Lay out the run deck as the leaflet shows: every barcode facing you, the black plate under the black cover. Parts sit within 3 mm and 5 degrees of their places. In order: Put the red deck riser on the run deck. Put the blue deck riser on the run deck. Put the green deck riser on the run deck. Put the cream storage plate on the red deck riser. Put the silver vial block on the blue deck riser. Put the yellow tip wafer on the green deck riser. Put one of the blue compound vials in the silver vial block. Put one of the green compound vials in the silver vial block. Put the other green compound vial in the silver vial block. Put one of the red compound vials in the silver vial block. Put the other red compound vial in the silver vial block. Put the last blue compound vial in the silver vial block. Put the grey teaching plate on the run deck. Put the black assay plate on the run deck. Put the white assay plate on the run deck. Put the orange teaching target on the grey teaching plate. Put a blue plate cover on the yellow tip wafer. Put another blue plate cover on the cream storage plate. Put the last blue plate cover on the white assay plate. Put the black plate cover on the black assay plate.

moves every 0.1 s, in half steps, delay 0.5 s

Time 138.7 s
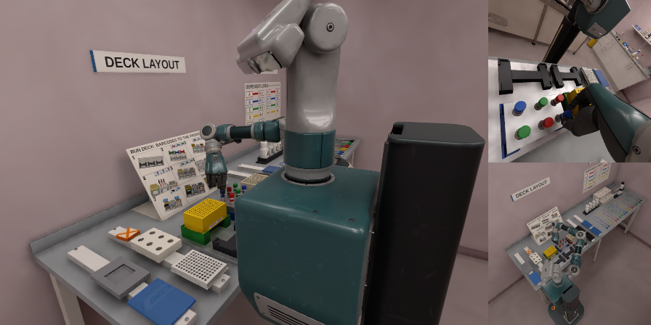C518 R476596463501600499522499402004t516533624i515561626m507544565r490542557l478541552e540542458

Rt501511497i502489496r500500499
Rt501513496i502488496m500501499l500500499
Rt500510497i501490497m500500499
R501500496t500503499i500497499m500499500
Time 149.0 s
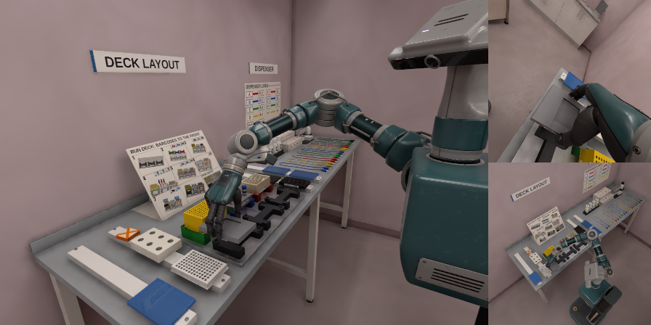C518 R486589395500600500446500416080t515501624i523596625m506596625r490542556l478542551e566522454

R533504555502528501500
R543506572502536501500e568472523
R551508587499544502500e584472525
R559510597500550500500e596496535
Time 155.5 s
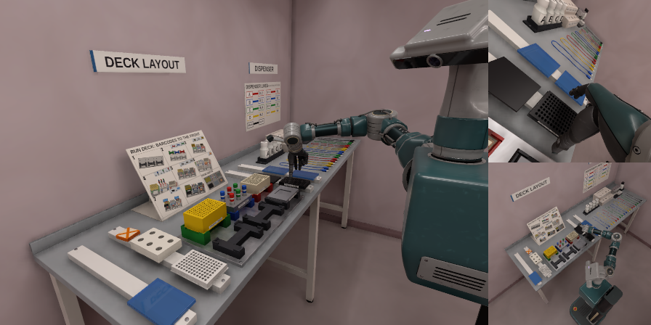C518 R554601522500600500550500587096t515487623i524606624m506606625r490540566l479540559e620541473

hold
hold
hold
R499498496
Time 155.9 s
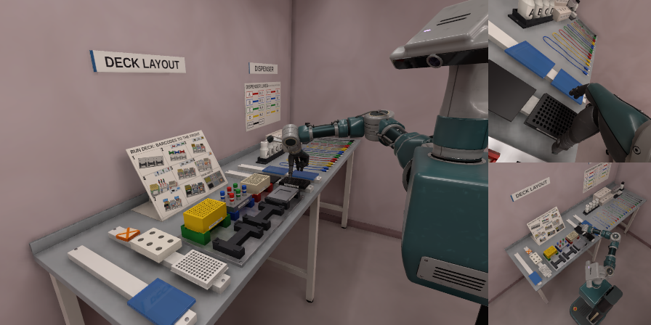C518 R555602523500600500554500584096t515487623i524606624m506606625r490540566l479540559e620541473

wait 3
R501512498
R501526498
R501536498
R501540498
R499534498
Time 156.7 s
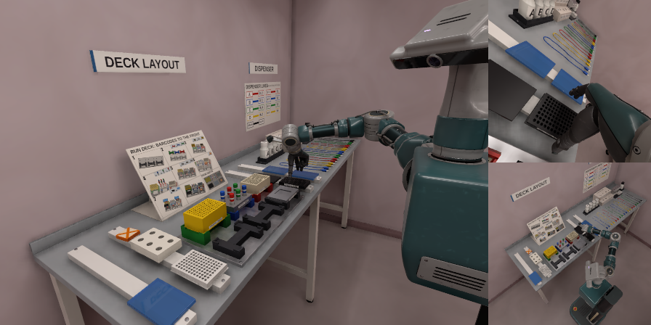C518 R555602523500600500554500584096t515487623i524606624m506606625r490540566l479540559e619541473

R499522498t500503501i500493501m500496500
R499512498t500508501i500488501m500491500
R501506496t500512501i500486500m500487500
Rt500511500i500489500m500487500
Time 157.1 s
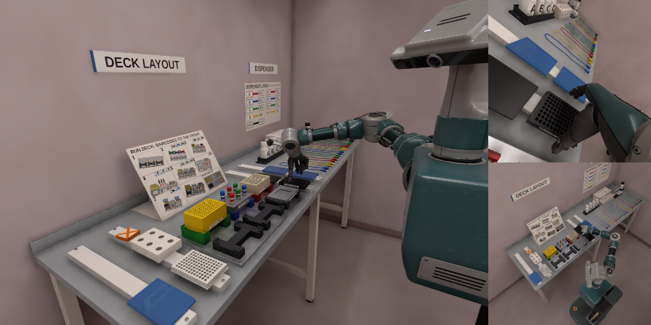C518 R555607523500600500554500584096t515487623i524606624m506606625r490540566l479540559e619543474

Rt500511500i500494500m500494500
R501498498t500499500i500499500m500495500
Rt500509501i500494501r500500499
Rt500510501r500500498l500500499
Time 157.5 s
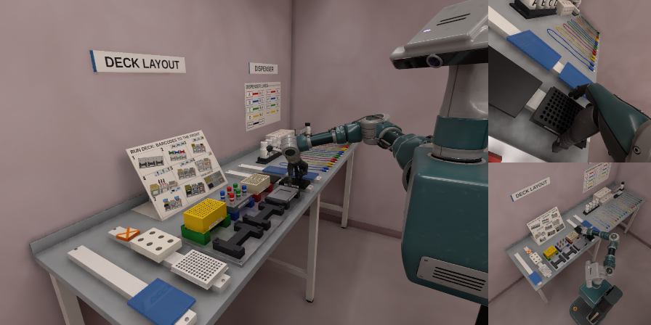C518 R554613523500600500554500584089t515493624i524596625m506599625r490540566l479540559e618545474

Rt500511501m500498500r500500497l500500498
Rl500500498
R501498498t500511501i499494500m500497500r500501498l500500498
R501486498t500513501i499493500m500496500r500501498
R501474498e501486498
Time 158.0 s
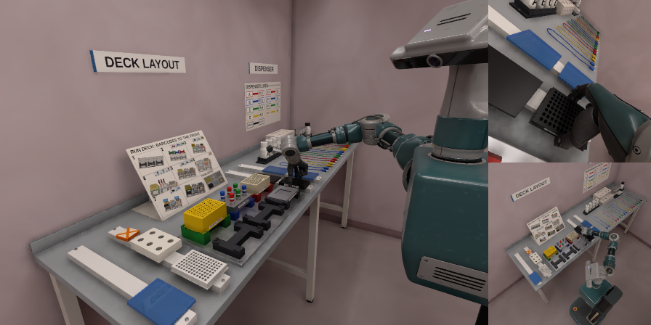C518 R554613523500600500554500584077t515498624i524590625m506591625r490540566l479540559e618545474

R501460496t501515501i500492500m500494500r500501498l501501498
R501452496
R501458496t501517500i499491500m500493499r500501498l500501498
R501470496
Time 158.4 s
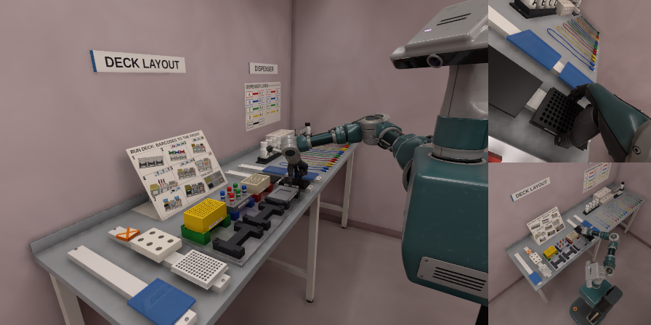C518 R554613523500600500554500584076t515499624i524590625m506591625r490540563l478540557e617545474

R501486496t502519500i499490500m499492499r500500498l500500499
Rt502520500i499489500l500500499
Rt502521500i499488500m500491499r500501498l500500499
Rt501523500m500490499l500501499
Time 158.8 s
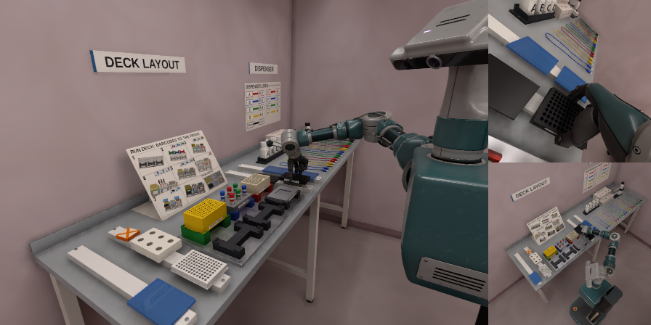C518 R554606523500600500554500584076t515500624i524590625m507591625r490542561l479540555e619542473

R501494496
R498478493500498500500t501524500i500487500r499500499l500501499
R490460483500494500500
R473450455500482500500
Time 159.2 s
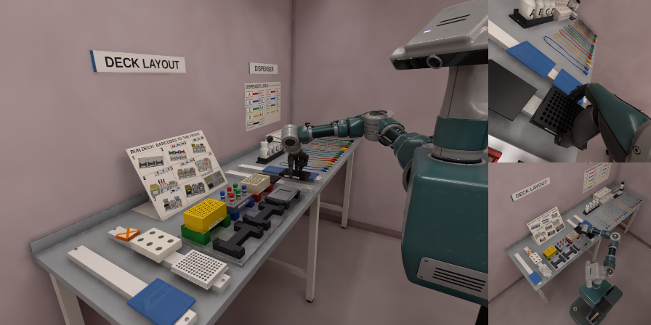C518 R554602523500600500554500584075t516500624i523590625m506591625r490542559l478541553e619541473

R458452426500470500500
R443464404500462500500e497480497
R435480389500456500500e484480498
R430492383500452500500e480484499
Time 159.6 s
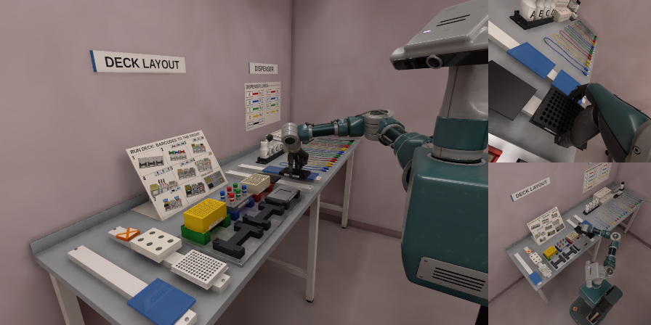C518 R553598522500600500552500585075t516500624i524590625m506591625r490543557l478542552e619540473

R432500386500452500500
R432506386500452500500
R430510385500450500500e453488498
R430510385498450499500
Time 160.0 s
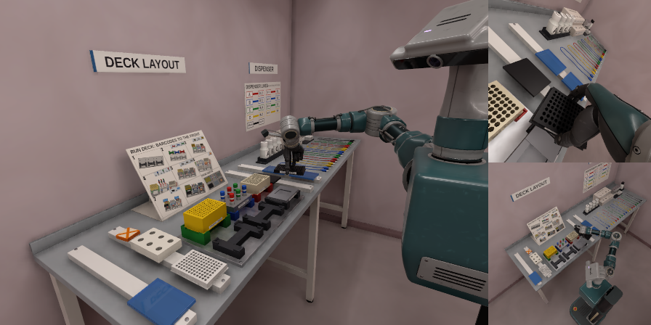C518 R544591506500600500531500595075t516500624i524590625m506591625r489543557l478542552e620537473

R432510386498452499500
R432512384500452500500e434490490
R433512382499452502500e429486485
R433512382499454502500
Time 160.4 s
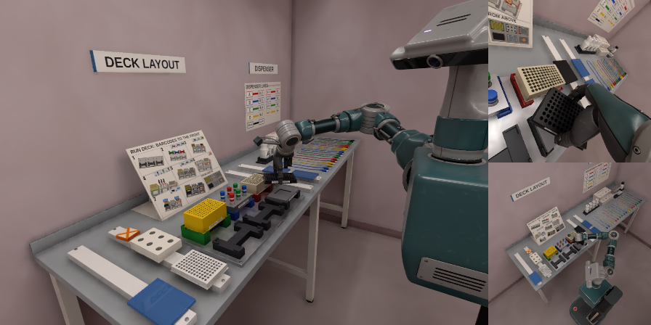C518 R529591481500600501495499600075t516500624i524590625m506591625r489543557l478542552e613534472

R433512388500454500500
R434516393500454500500
R437520398498456499500e428504474
R444526408498462499500e435508474
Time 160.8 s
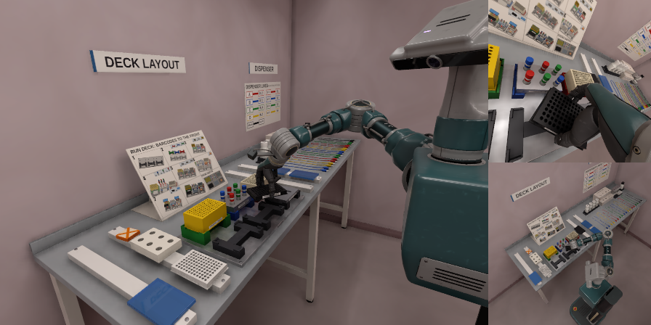C518 R514594456500600501459499591075t516500624i524590625m506591625r489543557l478542552e599531471

R451526422499468502500e443512474
R467526447499478502500
R481524472499488502500
R492514490499494502500
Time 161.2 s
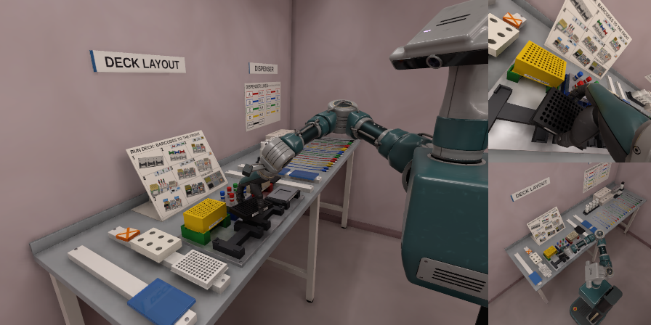C518 R498598429501600501428500569075t516500624i524590625m506591625r489543557l478542552e578531464

R499504496t500524500i499487500r500501499l501500499
hold
hold
R502508499
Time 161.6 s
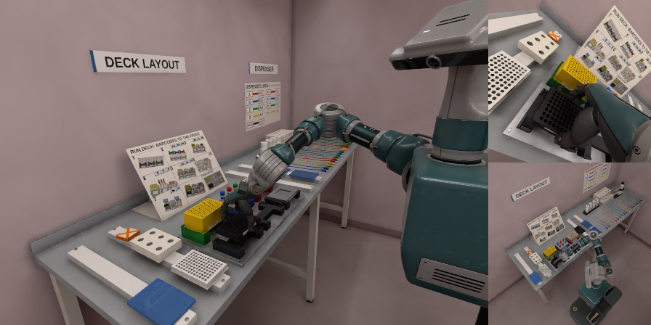C518 R491603417500600501417500556075t516500624i524590625m506591625r489543557l478542552e569532460

R504516499
R503516497500498500500
R501512496
R501510496500500500500
R503508497
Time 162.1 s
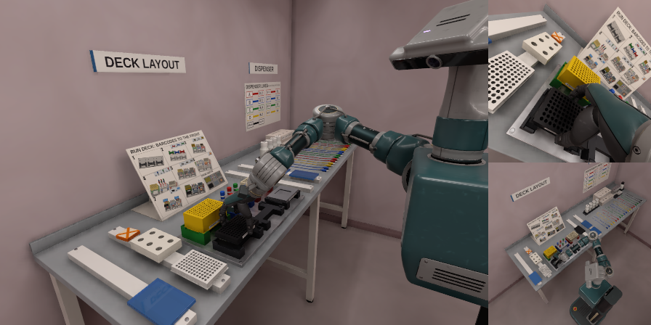C518 R490605417500600501416499555075t515500624i524590625m506591625r490543556l478542551e568534460

R503506497
R501506498
R501504496
hold
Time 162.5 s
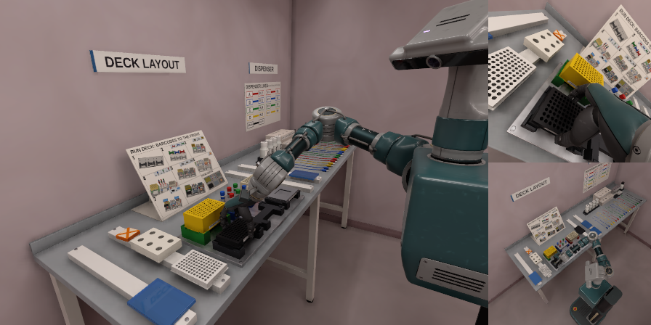C518 R490608417500600501416500554075t515500624i524590625m506591625r490543556l478542551e568536460

hold
hold
hold
Rt501512500i499493500m500495500
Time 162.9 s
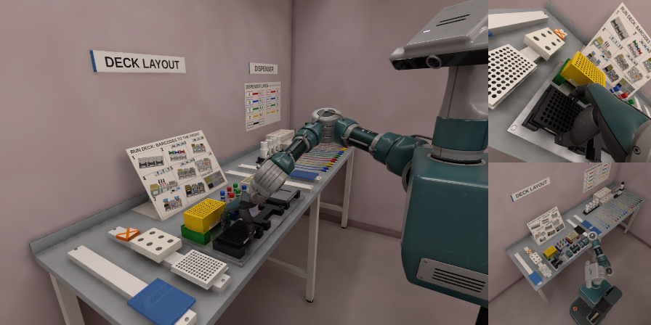C518 R491610417500600501416499554075t515501624i524590625m506591625r490543556l478542551e568537460

R502498499t500499500i500499500m500499500
Ri500501500m500501500
R501496498t500499500i500501500m500502500
R501486496t500499500i500502500m500502500
R502474499t500498500i500502500m500502500
R501464498t500492499i500510500m500509500r500498503l500498503e508476500
R499456498t500490499i500510500m500513500r500499503l500499503
R497436495500498500500m500510500r500498506l501498506
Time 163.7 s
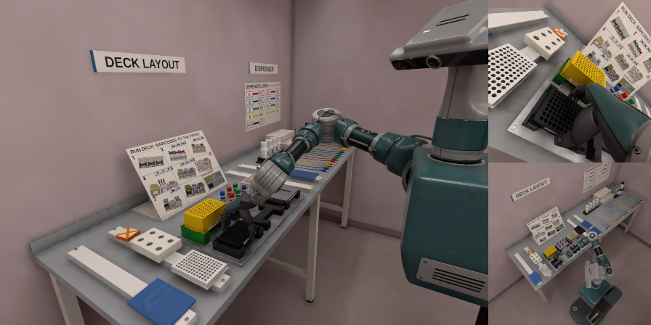C518 R491610417500600501416500554079t515499624i524592625m506593625r490543556l478542551e568537460

R496420491500490500500i500504499r500500504l500499504
R487430478500472500500i500502499r500500502l500500503
R475454464500452500500r500500502l500500502e507484498
R468482458500444500500r500500502
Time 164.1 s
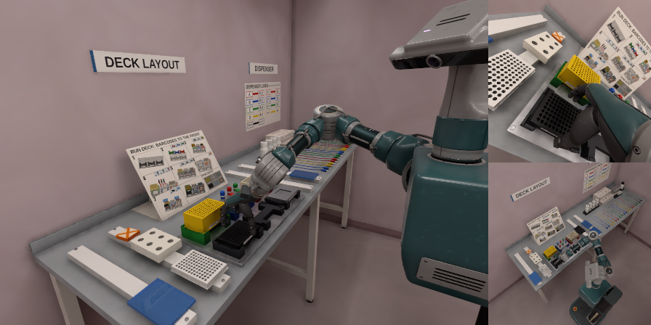C518 R491604417500600500416499554092t515493624i524600625m506599625r490542558l478541552e569534460

R466504458500442500500r500500502
R467514456500442500500r500500502l501500501
R467516454500442500500
R469514454500442500500r500499501e474524491
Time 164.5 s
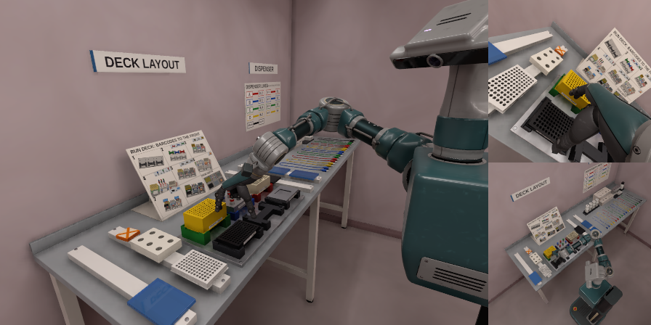C518 R488589412500600500407500536096t515488623i524605624m506606625r490541563l478540558e572527460

R468514456499442502500r500499501e470526488
R469516454499442502500
R471520455500442500500
R470520457500442500500
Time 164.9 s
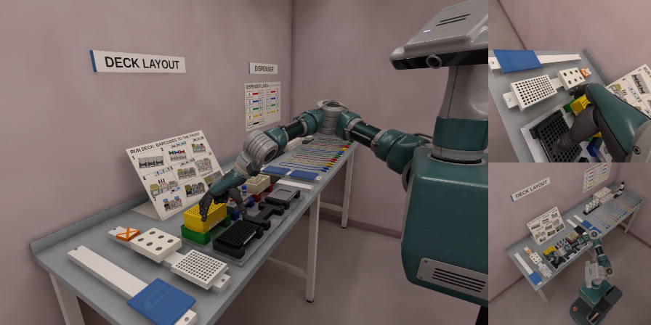C518 R481590405500600501400500499096t515487623i524606624m506606625r490541565l479540559e569530459

R470520459499442502500
R471520461499446502500
R475522464500454500500
R483522472500466500500
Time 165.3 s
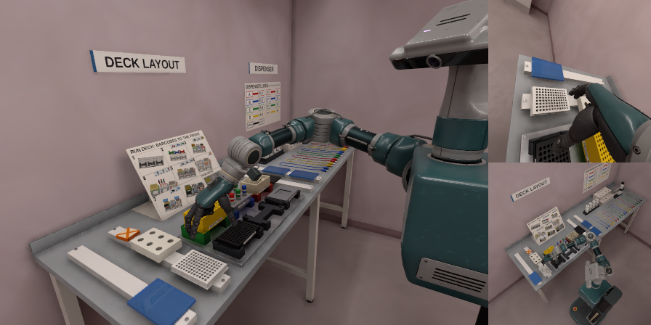C518 R474594394500600501413501451096t515488623i524606624m506606625r490540566l479540559e560538455

R492520483500478500500
R498512491
hold
hold
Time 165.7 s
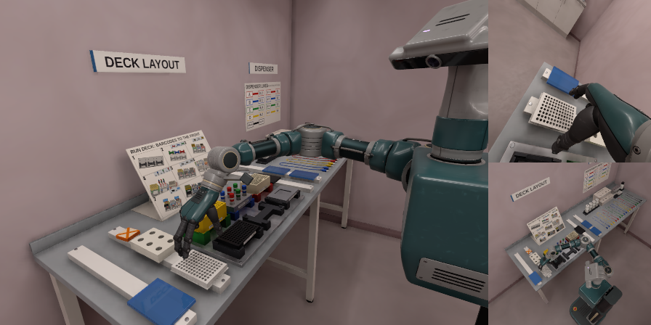C518 R468598387500600500435500424096t515488623i524606624m506606625r490540566l479540559e553547450

hold
hold
hold
R500500500
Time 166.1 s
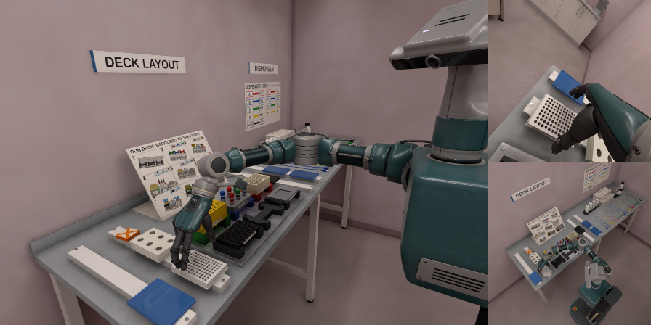C518 R466601384500600500446500416096t515488623i524606624m506606625r490540566l479540559e548553445

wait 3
R501512498e498502499
R501526498e497510497
R500538500e499520498
R500542500e499526498
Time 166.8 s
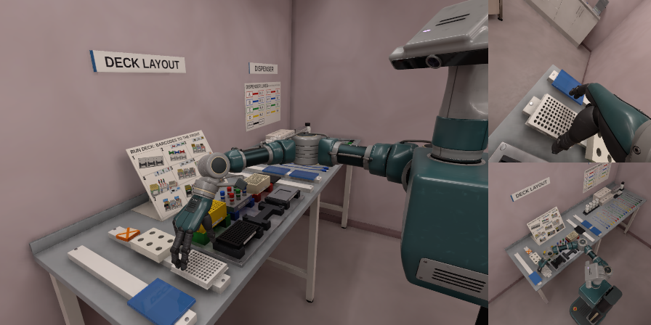C518 R466602384500600500446500416096t515488623i524606624m506606625r490540566l479540559e548553445

R500534500e499520498
R501526498t500503501i500493501m500497500
R499512498t500508501i500487501m500491500
R501508496t500512501i500485501m500488500
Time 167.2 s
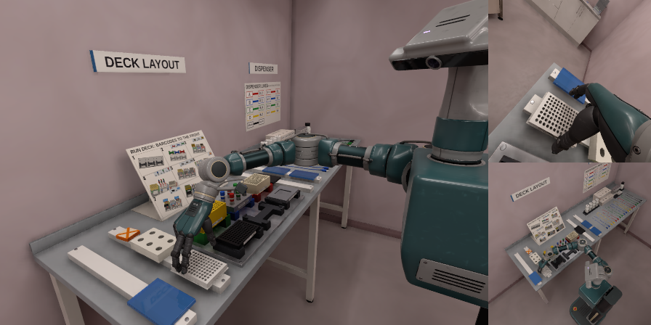C518 R466607384500600500446500416096t515488623i524606624m506606625r490540566l479540559e548555445

Rt500512500i500494500m500488500
Rt500510500i500495500m500494500
Rt500504501m500499500
Rt500511502i499490501m500496500r500500497l500500498
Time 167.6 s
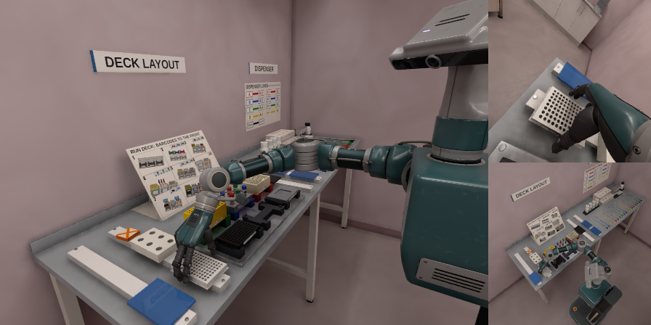C518 R466612384500600500446500416096t515489624i524601625m506604625r490540566l479540559e548557445

Rt501521502i499487501m500492500
Rt501521501r500500497l501500497
R501500498t501522500i499486500m500491500r500500497
R501498498l501501498
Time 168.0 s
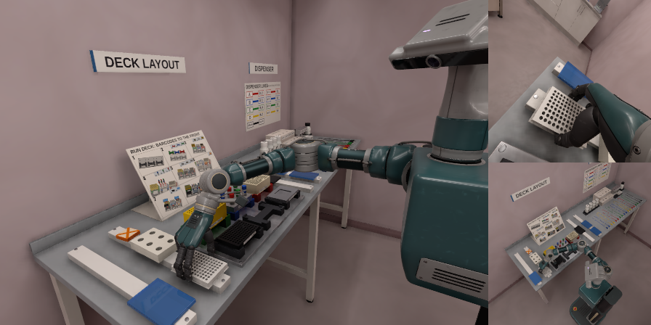C518 R466613384500600500446500416077t515500624i524592625m506593625r490540566l479540559e548558445

R501488496r500500497l500500498
R501476496m500491499l500500498
R501462498r500501497l500500498
R499454498
